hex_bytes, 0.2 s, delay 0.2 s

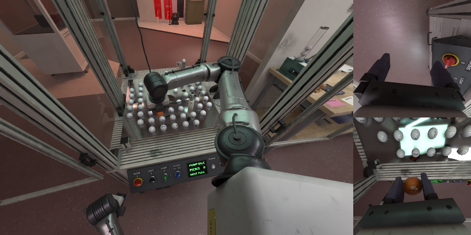R -90 428 406, -7 98 19, 95 0 32, 40. L -273 717 23, 0 100 0, 17 0 98, 94. Base. Head -80 50. Camera 1519, 0 77 64, 100 0 0

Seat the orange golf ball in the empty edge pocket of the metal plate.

8A793C83A7FD81B7E2AD1800800800800800800000800800800800800
